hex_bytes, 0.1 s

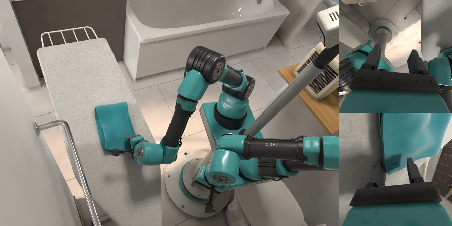R 31 1023 476, -34 77 54, -32 -64 70, 52. L 298 865 264, 0 100 0, -91 0 41, 66. Camera 1939, 16 83 53, 98 -19 0

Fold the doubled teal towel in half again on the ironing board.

8008008008008008001228008008008008008004BA
